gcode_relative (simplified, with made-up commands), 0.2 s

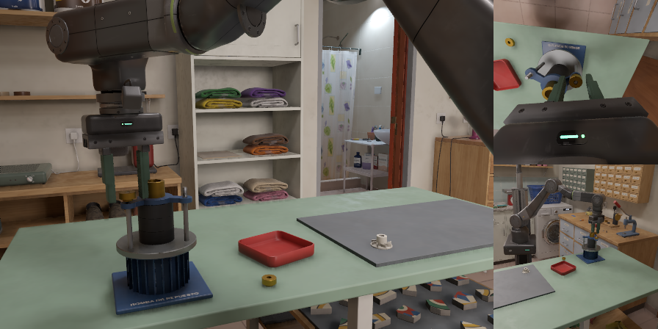R 463 544 177, 0 -1 -100, -52 85 -1, 39. Camera -165 350 318, 99 1 -16, 1 -100 -1

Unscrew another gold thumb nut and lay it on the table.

G91 G1 X0.0 Y0.0 Z0.0 A0.0 B0.0 C0.0 S34.9
